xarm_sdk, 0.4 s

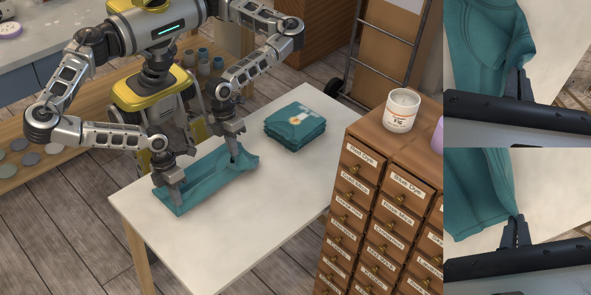R 429 -221 54, 32 1 -95, 95 3 32, 4. L 414 0 104, 29 1 -96, 96 5 29, 2. Base. Camera 1236 -658 1139, -58 43 -70, 62 79 -2
right.set_servo_cartesian([429.3, -221.3, 54.2, 161.6, 0.0, 91.6])
right.set_gripper_position(30)
left.set_servo_cartesian([413.6, 0.2, 103.8, 163.1, 0.3, 92.8])
left.set_gripper_position(19)
base.move(0.0, 0.0, 0.0)

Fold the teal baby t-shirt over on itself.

right.set_servo_cartesian([415.5, -221.4, 49.5, 157.5, -0.1, 91.5])
right.set_gripper_position(45)
left.set_servo_cartesian([379.7, -2.6, 92.0, 159.6, 3.0, 98.8])
left.set_gripper_position(0)
